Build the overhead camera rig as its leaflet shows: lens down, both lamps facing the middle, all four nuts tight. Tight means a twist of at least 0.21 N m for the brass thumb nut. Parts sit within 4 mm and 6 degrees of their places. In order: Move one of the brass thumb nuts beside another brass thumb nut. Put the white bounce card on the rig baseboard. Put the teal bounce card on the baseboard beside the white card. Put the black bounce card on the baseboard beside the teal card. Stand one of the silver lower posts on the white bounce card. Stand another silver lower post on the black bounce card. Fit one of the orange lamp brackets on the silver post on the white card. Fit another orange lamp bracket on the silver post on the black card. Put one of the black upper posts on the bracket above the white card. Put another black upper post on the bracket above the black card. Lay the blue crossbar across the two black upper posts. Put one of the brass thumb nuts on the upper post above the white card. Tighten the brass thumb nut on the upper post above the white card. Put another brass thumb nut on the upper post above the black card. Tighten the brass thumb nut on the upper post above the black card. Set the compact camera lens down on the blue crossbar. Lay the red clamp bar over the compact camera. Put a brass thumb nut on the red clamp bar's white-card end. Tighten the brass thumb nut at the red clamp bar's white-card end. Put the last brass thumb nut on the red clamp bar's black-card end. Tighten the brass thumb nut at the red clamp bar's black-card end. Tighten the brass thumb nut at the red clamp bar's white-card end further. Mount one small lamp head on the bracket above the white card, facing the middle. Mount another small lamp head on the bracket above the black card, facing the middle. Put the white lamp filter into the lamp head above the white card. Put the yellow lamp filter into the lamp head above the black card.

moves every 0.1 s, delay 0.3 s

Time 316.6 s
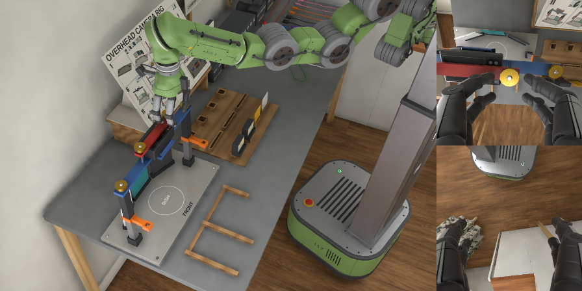C548 R696768618500600500416500554126t518426647i518574647m482574647r482426647e646719561 L467704463500600500539500592044t518529646i518470646m482471646r482529646e535667489

L502499500t500498499i500503499m500502499r500498499
Lt500494497i500511496m500507497r500494497
Lt500489494i500518492m500512493r500488493
L501499500500503500500t500486494i500520492m500514493r500486493
L500498498500514500500t500485494i500521492m500511495r500488495
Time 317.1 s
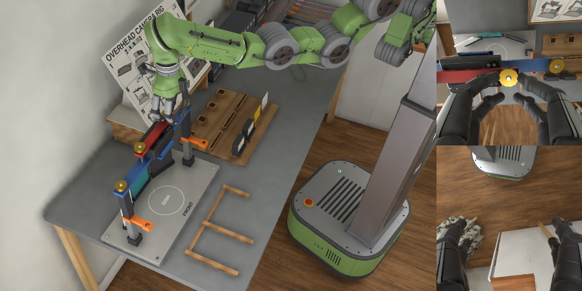C548 R696768618500600500416500554126t518426647i518574647m482574647r482426647e646719561 L467704463501600500549499587024t518518648i518478648m482486646r482514646e535667489

L499498497500527500500m500507498r500492498
L497499496500541500500r500493498
L495499495500552501500
L493499496500558501500e497484498
L492498498500559500500
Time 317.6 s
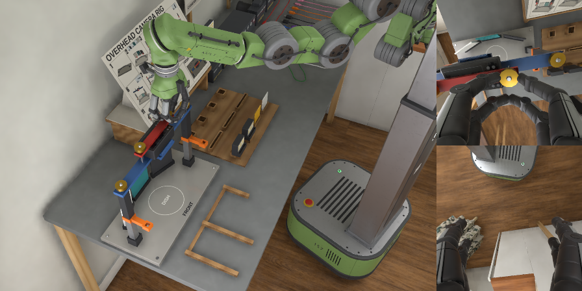C548 R696768618500600500416500554126t518426647i518574647m482574647r482426647e646719561 L466704462501600500570499571022t518518646i518480646m482494642r482506642e535664488

L492498500500559500500
L493499502500559501500e494496500
L493498504500559501500e494500500
L494498506500559500500e494499501
L495498507500559500500e495499502
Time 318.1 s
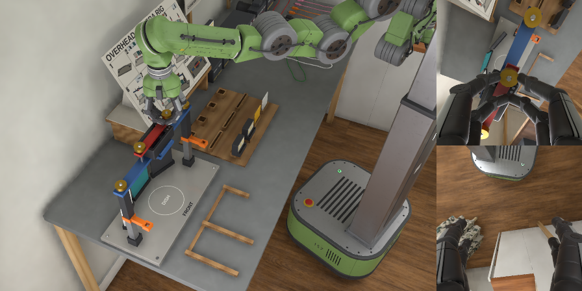C548 R696768618500600500416500554126t518426647i518574647m482574647r482426647e646719561 L462704461501600500597499475022t518518646i518480646m482494642r482506642e532657488

L497498508500559501500e497501503
L500499509500559501500e500501504
L502499510500558500500e501501505
L504499510500558500500e501502505
L505499510500559500500e503503505
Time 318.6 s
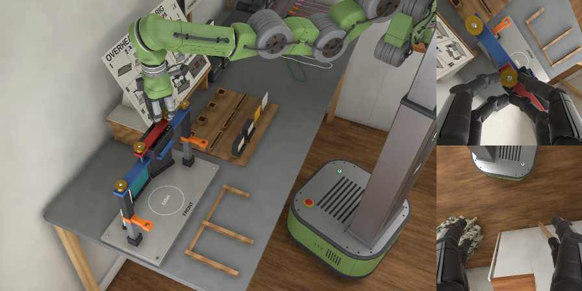C548 R696768618500600500416500555126t518426647i518574647m482574647r482426647e646719561 L459704464500600499525499403022t518518646i518480646m482494642r482506642e530657489

L507499509500559500500e504503504
L508499508500559500500e505505504
L510499506500559500500e506505503
L511499504500559499500e506502502
L511499502500559499500e506502501
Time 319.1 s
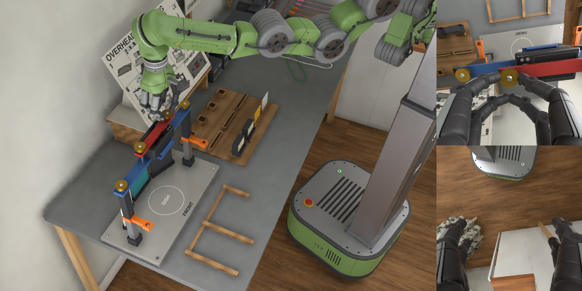C548 R696768618500600500416500554126t518426647i518574647m482574647r482426647e646719561 L460704468499600500428499430022t518518646i518480646m482494642r482506642e533659492

L511499500500559500500e506504500
Re499501499 L511499498500559500500e507502499
L510499496500559500500e506501498
L509499495500559500500e504501497
L507499494500557500500t500489496i500515495m500506497r500495497e503501497
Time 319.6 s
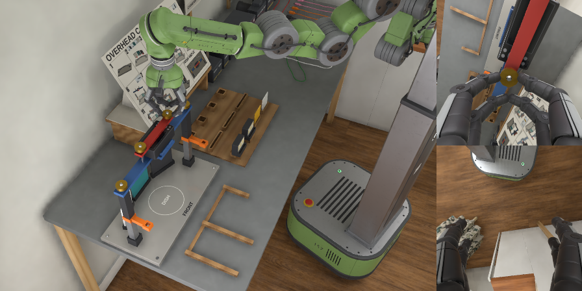C548 R696768618500600500416500555126t518426647i518574647m482574647r482426647e646719561 L465704469499600500404499529022t518518646i518480646m482494642r482506642e536661493

Re500501499 L505499494500549499500t500496499i500505499m500502499r500498499e502496497
L504498495500537499500t500501500i500499500m500499500r500501500
L503499497500520500500t500501500r500501500
L502499499500507500500t500502500i500499500m500498500r500502500
Lt500502500i500498500m500498500r500502500
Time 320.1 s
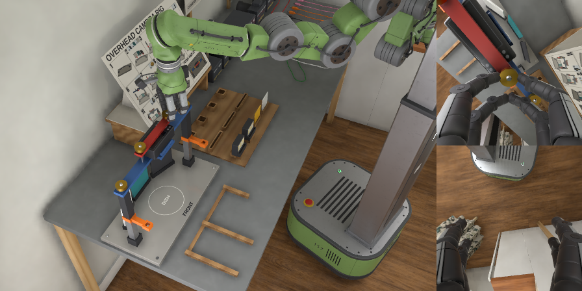C548 R696768618500600500416500554126t518426647i518574647m482574647r482426647e646719561 L467705467500600500464500593023t518519646i518480646m482494642r482506642e538661492

L501499500500498500500t500506500i500495500m500492501r500508501
L500499502500487501500t500510500i500490500m500482503r500518503
L500498504500473501500t500507500i500493500m500482503r500518503
L499497506500457500500i500497500m500487502r500514502
L496497507500445500500m500493501r500507501
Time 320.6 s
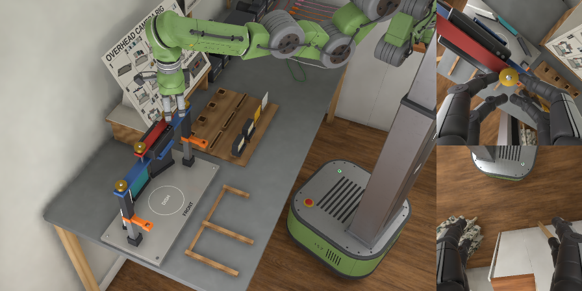C548 R696768618500600500416500554126t518426647i518574647m482574647r482426647e646719561 L468705466501600501480500598031t518523647i518476647m482490643r482510643e538659491

L494498507500440500500r500504501
L493499505500440500500e491503501
L493499503500440500500e492497500
L493498501500439500500e492496499
L493499499500439500500e492498498
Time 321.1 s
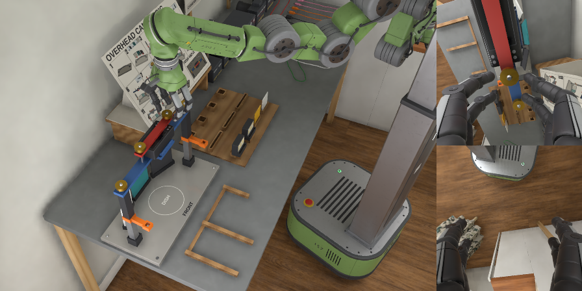C548 R696768618500600500416500554126t518426647i518574647m482574647r482426647e646719561 L465704469500600500411500546044t518530647i518470647m482471646r482529646e535664492

Re499498499 L493498497500439501500e492501497
L494498495500439501500e492501496
L495498493500440500500e494500495
Re499499499 L497500492500440500500
L498499492499439500500
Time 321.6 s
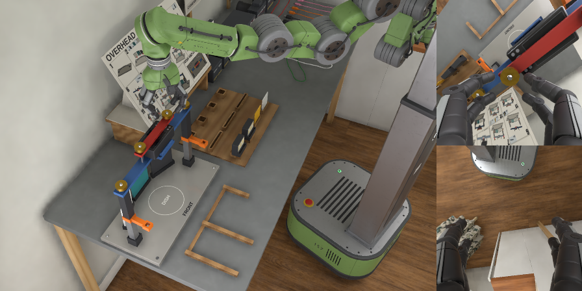C548 R696768618500600500416500554126t518426647i518574647m482574647r482426647e646719561 L461704469500600500419500442044t518530647i518470647m482471646r482530647e531663491

L500499491499439500500e496503495
L503499491500439501500e499501495
L505498491500440501500e501500495
L507498492500439500500e502500496
Re499500499 L508499493500439500500e505498497
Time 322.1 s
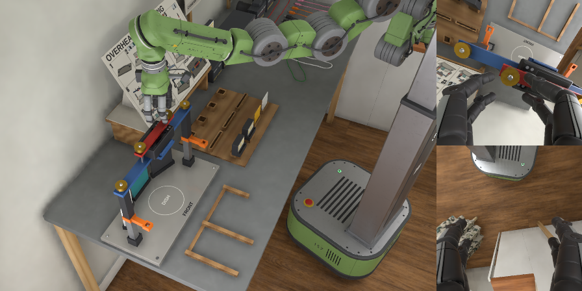C548 R696768618500600500416500554126t518426647i518574647m482574647r482426647e646719561 L459704465500600499504499400044t518530647i518470647m482471646r482530647e528664489

L509500495500440500500e506499498
Re499500499 L510500497500439500500e508499499
Re499501499 L511499499500441500500e508498500
L510498500500450500500e506500501
Re500501500 L508498501500463500500e506499501
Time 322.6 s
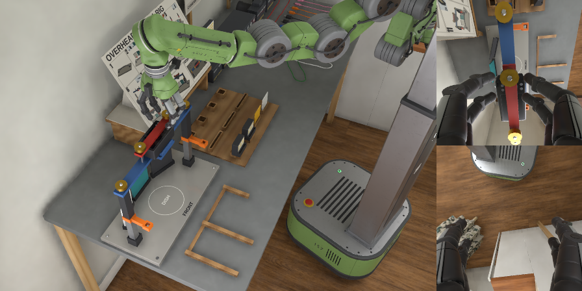C548 R696768618500600500416500555126t518426647i518574647m482574647r482426647e646718561 L461704461501600500591499458044t518530647i518470647m482471646r482530647e530664487

L505499501500479500500e502499501
Le500499500
hold
hold
L501500500t500497500i500503500m500502500r500497500
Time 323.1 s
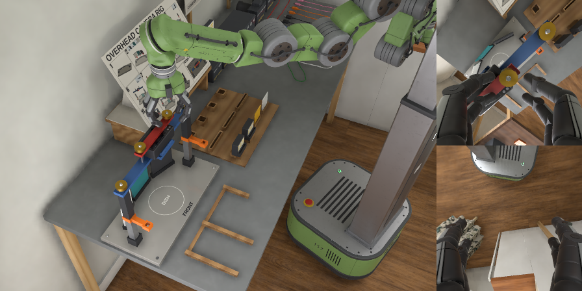C548 R696768618500600500416500554126t518426647i518574647m482574647r482426647e646719561 L465704461501600500594499534044t518530647i518470647m482471646r482530647e534663488

L501501501t500491500i500509500m500508500r500492500
Lt500488500i500512500m500511500r500488500
Lt500488500i500512500m500511500r500488500
Lt500489500i500512500m500511500r500488500
Lt500495498i500507497m500504498r500495498
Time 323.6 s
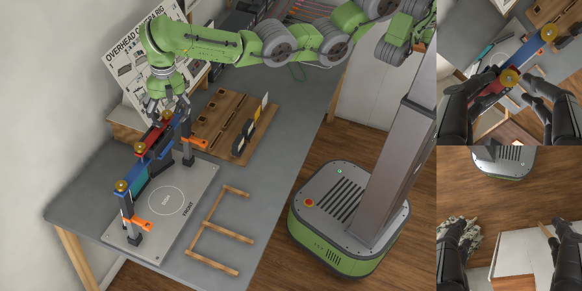C548 R696768618500600500416500554126t518426647i518574647m482574647r482426647e646719561 L464704461501600500594499534037t518526647i518473647m482473646r482527647e534663488

Lt500488494i500520491m500513494r500486493
L501500500500501500500t500479489i500532484m500522488r500478487
L500499500500507500500t500477488i500533483m500522488r500478487
L500498499500514500500t500475489i500535483m500518491r500482491
L499498499500522501500r500483491
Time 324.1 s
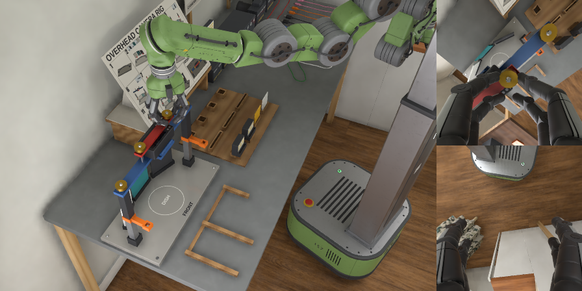C548 R696768618500600500416500554126t518426647i518574647m482574647r482426647e646719561 L464705461501600500594499534023t518519647i518480647m482488644r482511644e534664488

L497498499500528501500
L496498500500531500500
L496498500500531500500
Re500501499 L497498501500531501500e498488500
L497498502500531501500e498492501
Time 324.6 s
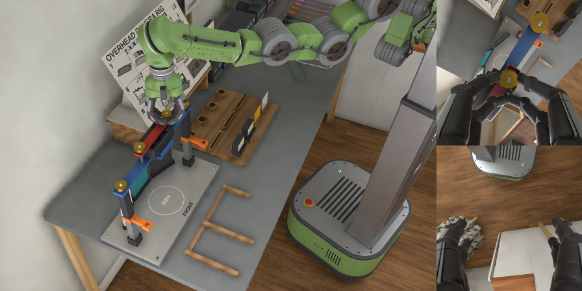C548 R696768618500600500416500554126t518426647i518574647m482574647r482426647e646719561 L463705461501600500600499499022t518518647i518480647m482494642r482505641e533661488

L498498502500531500500
L498498503500531500500e496498500
L498498503500531500500e496502501
Re499495499 L498498504500531501500
L498498504500531501500
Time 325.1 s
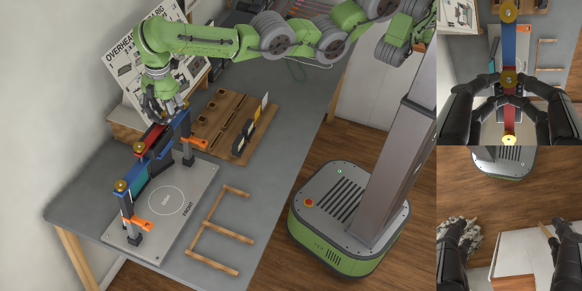C548 R696768618500600500416500555126t518426647i518574647m482574647r482426647e646720562 L461705462501600500584499446022t518518647i518480647m482494642r482505641e531657488

L499498505500531500500e498500501
L500499505500531500500
L501499505500531500500
L501499505500531500500e499500502
Re499498499 L501499505500531500500e499502502
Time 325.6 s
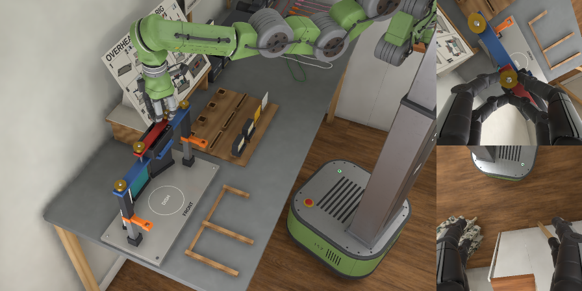C548 R696768618500600500416500554126t518426647i518574647m482574647r482426647e646719561 L459705464500600499542499409022t518518647i518480647m482494642r482505641e530657489

L502499506500531500500e499504502
L502498506500531500500e500502502
L503498506501531500500
L503498506501531500500e501500502
L504499505500531500500
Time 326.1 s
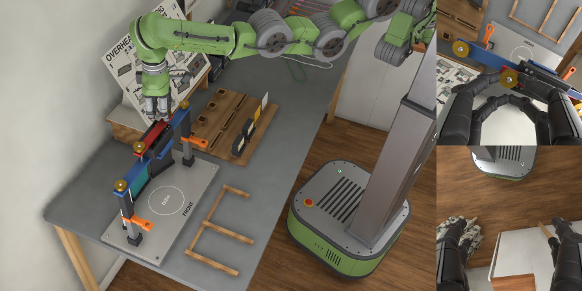C548 R696768618500600500416500554126t518426647i518574647m482574647r482426647e646719561 L459705466500600499486499401021t518518647i518481647m482494642r482505641e530658490

L505499505500531500500e502502502
L506498505500531500500e502502502
L505498504500531500500e503502502
L505498504500531500500e502502501
L506498504500531500500e503502501
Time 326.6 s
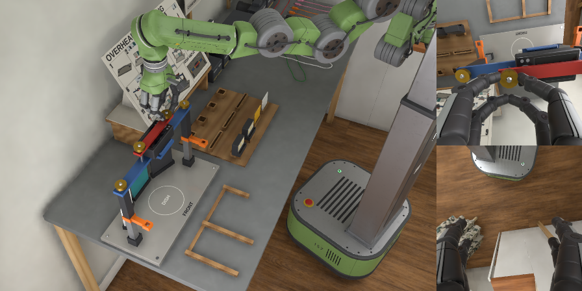C548 R696768618500600500416500554126t518426647i518574647m482574647r482426647e646719561 L460705468500600500440499420021t518518647i518481647m482494642r482505641e531658491

L507498503500531500500e504503501
L507498503500531500500e504502501
L507498502500531500500e504500501
L507498502500531500500e503502500
L507498501500531500500
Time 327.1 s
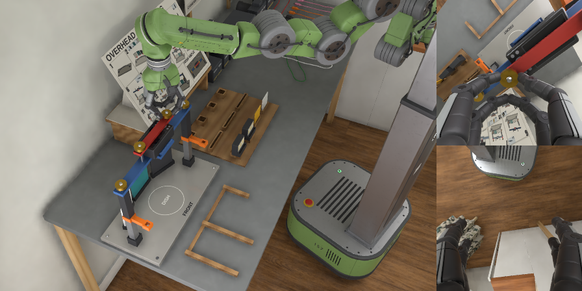C548 R696768618500600500416500554126t518426647i518574647m482574647r482426647e646719561 L462705469499600500406499465021t519518647i518481647m482494642r482505641e533660492

L507498500500531500500
L507498499500531500500e503500499
L507498499500531500500e502501499
L507498498500532500500e502502499
L506498498500532500500e502500498
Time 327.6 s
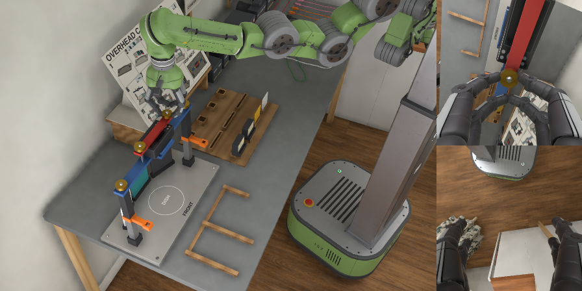C548 R696768618500600500416500554126t518426647i518574647m482574647r482426647e646719561 L464705469499600500403499526021t519518647i518481647m482494642r482505641e536660493

L506498497500531500500e501501498
L506498497500530500500e501499498
L501499501500496500500e499500500
hold
hold
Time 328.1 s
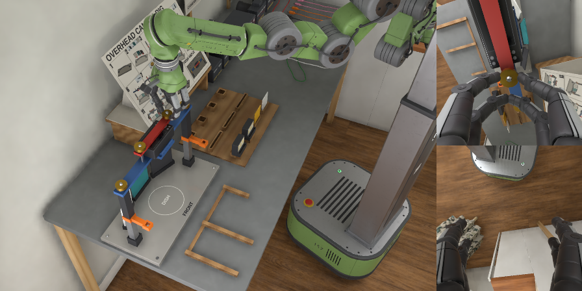C548 R696768618500600500416500555126t518426647i518574647m482574647r482426647e646719561 L466705468500600501432499573021t519518647i518481647m482494642r482505641e538661492

hold
hold
L503499500500505500500
L503499499500510500500
L503498499500512500500
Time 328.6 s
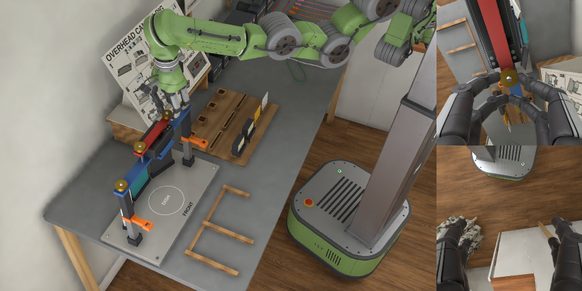C548 R696768618500600500416500554126t518426647i518574647m482574647r482426647e646719561 L466705468500600501426499567021t518518647i518481647m482494642r482505641e537661492

L503498499500512500500e500502499
L503498499500512501500
L503498499500512501500
L503498499500508500500t499475488i501534483
Li501534483
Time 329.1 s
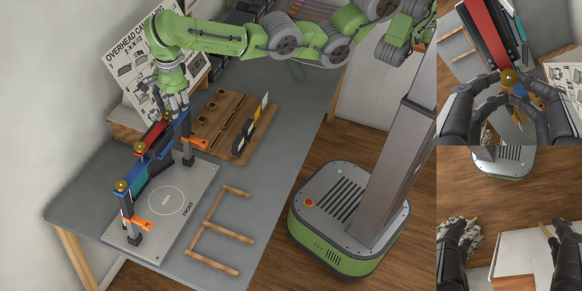C548 R696768618500600500416500555126t518426647i518574647m482574647r482426647e646720562 L467705468500600501440499580022t519518647i518481647m482494642r482505641e538661492

Li501534483
Li502534483
Li502534482
Li502534482
Li502534482
L502497500i502534483
Li502534483
Li502534483
Li502534483
Li502534483
L502498500500504501500i503534483
L502498500500508501500i503534483
L502498500499509500500i503534483
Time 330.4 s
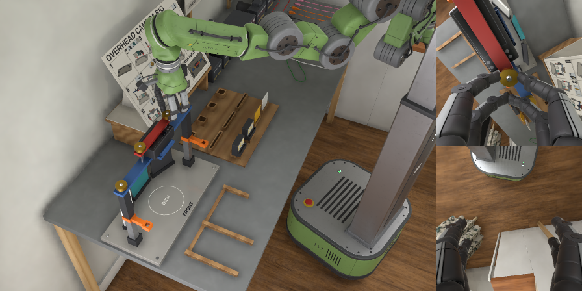C548 R696768618500600500416500554126t518426647i518574647m482574647r482426647e646720562 L467705467500600501445499584022t520518647i518481647m482494642r482505641e538661492

Li503534483
Li503534482
Li503534482
Li503534482
L502498500500498501500i503534482
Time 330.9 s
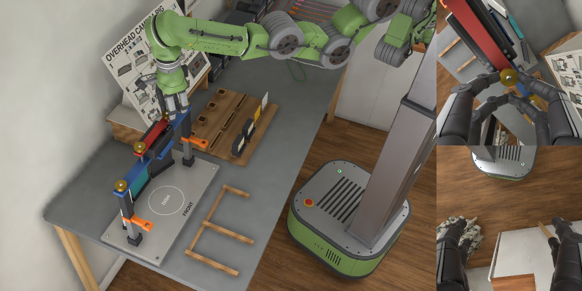C548 R696768618500600500416500554126t518426647i518574647m482574647r482426647e646720562 L467705467500600500453500588022t520518647i518480647m482494642r482505641e538660492

L501498501500493501500i504534482
L501498502500490500500t498475488i504534483
L501498502500488500500i504534482
L501497501500490500500t500487495i502519493m500509496r500491496
Lt501500500i500501500m500501500r500499500
Lt501501500i500499500m500499500r500501500
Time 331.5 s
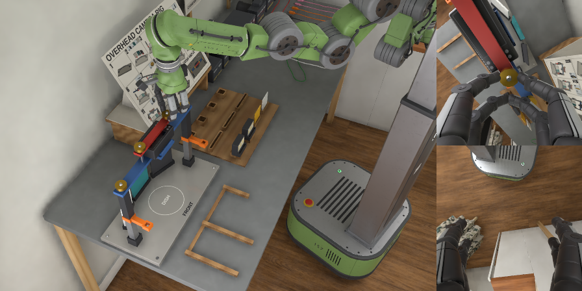C548 R696768618500600500416500554126t518426647i518574647m482574647r482426647e646720562 L467705468500600500443500582021t519518647i518480647m482494642r482505641e538661492

Lt501502500i500499500m500499500r500501500
Li500499499m500498499r500502499
Lt500502500i500498500m500498500r500502500
L501495500t500507499i500493499m500488502r500513502
L501488500t499511500i500490500m500481504r500520504
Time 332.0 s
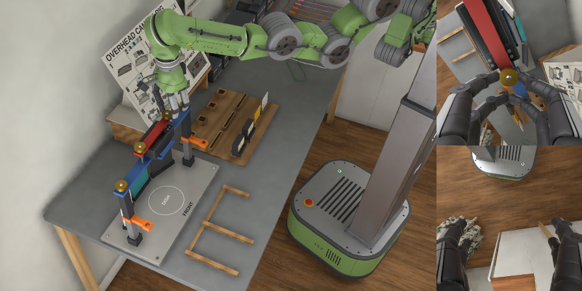C548 R696768618500600500416500554126t518426647i518574647m482574647r482426647e646720562 L467704468500600500438500578026t519520647i518478648m482492643r482507642e538661492

L500481504500493500500t499508500i500493500m500482504r500519504
L499476512500481500500t499504500i500497500m500488502r500513502
L494476524500468500500m500494501
L489481538500457500500
L486485548500450500500r500502501
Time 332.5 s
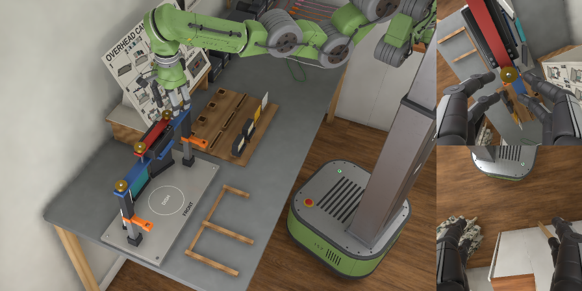C548 R696768618500600500416500554126t518426647i518574647m482574647r482426647e646720562 L466699469500600500432500573045t519531647i518469647m482474646r482526646e537657493

L487486553500448500500m500499500e489494524
L490485553500447500500e492488525
L492483552500447500500e492486525
L494480551500447501500e492487524
L495479551501447501500e492485524
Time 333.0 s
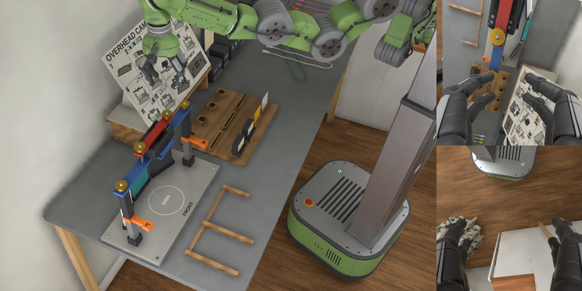C548 R696768618500600500416500554126t518426647i518574647m482574647r482426647e646719561 L460690491500600500400500500046t518531647i518469647m482470647r482531647e531653504

Re500499499 L497478551501447500500e494481524
L499478550501447500500e495479525
Re500500499 L500479548500450500500e497480524
Re500501500 L500480544500454501500e496482523
L501484536501465500500e496487518
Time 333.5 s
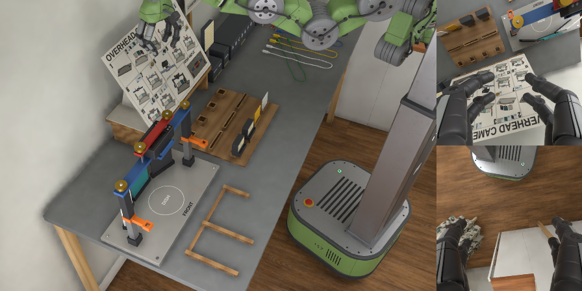C548 R696768618500600500416500554126t518426647i518574647m482574647r482426647e646718561 L456680518500600499442500418046t518531647i518469647m482469647r482531647e528644517

Re500500500 L502487526501479500500e497490513
L502492514500491500500e499494508
L502496506e500498503
hold
L501499500501500501500
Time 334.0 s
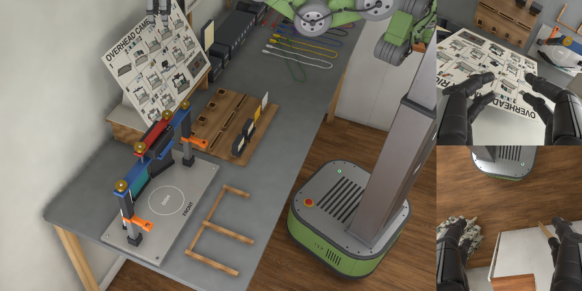C548 R696768618500600500416500554126t518426647i518574647m482574647r482426647e646719561 L455672537500600499500499400046t518531647i518469647m482469647r482531647e526637526

hold
L502499500500500500500
B499503502
B497511510
B494522521
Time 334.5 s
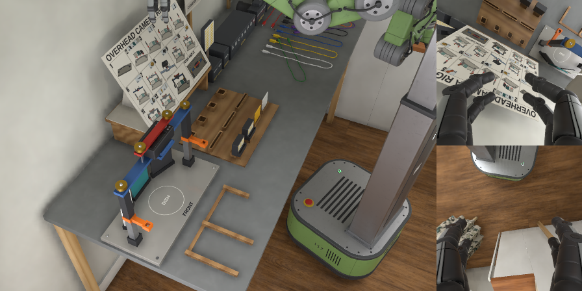C548 R696768618500600500416500554126t518426647i518574647m482574647r482426647e646718561 L455672538500600500501500400046t518531647i518469647m482469647r482531647e526637526

B490534531
B486543540
B484550546
B483554550
B482555550
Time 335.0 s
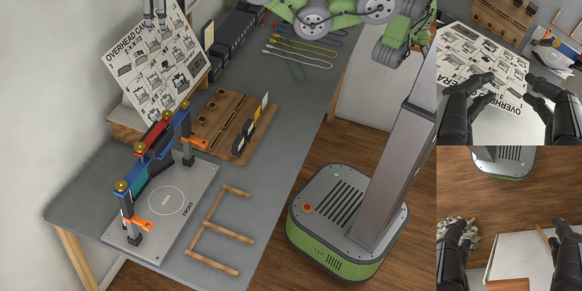C548 R686768612500600499413500549126t518426647i518574647m482574647r482426647e638718549 L451671517500600499508499400046t518531647i518469647m482469647r482531647e521637503

B483552548
B485547544
L504497504 B487539537
B490530528
B495518517
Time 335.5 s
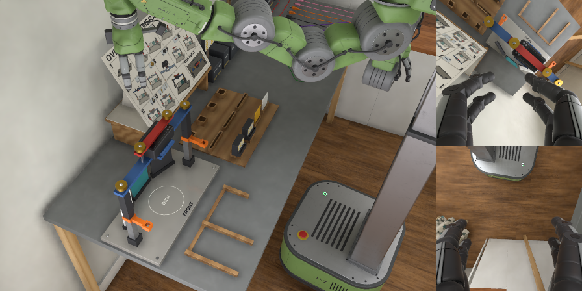C548 R661767589501600500405500533126t518426647i518574647m482574647r482426647e625719521 L446672453500600500525500403046t518531647i518469647m482469647r482531647e518637455

hold
hold
hold
hold
hold
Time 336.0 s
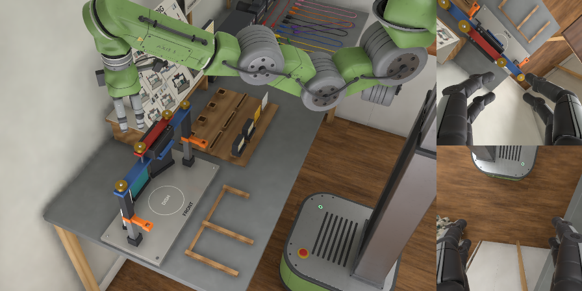C548 R652767579500600501403500526126t518426647i518574647m482574647r482426647e622719511 L448672428500600500532500405046t518531647i518469647m482469647r482531647e519637440

hold
hold
hold
hold
hold
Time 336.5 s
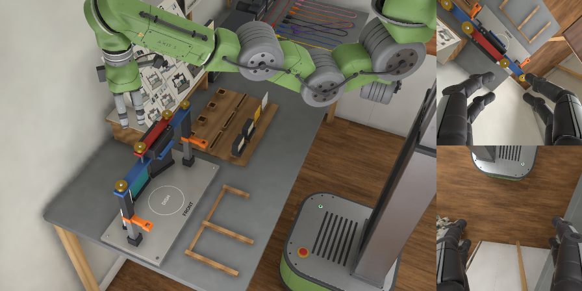C548 R652768580500600500403500526126t518426647i518574647m482574647r482426647e622718511 L448672429500600500532500405046t518531647i518469647m482469647r482531647e519637440

L502503501500495500500
L502509500500487500500
L502519499500476500500
L502527500500467500500
L502533502500459500500
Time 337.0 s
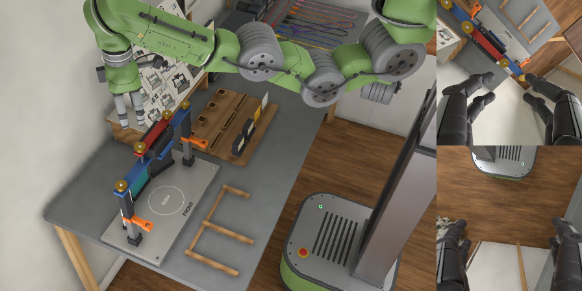C548 R652768581500600500403500526126t518426647i518574647m482574647r482426647e622718511 L448673430500600499537499407046t518531647i518469647m482469647r482531647e519639440

L503535503500456501500
L503534502500457500500e503531501
L503531501500462500500e504522500
L502522500500475500500
L503516500500488501500
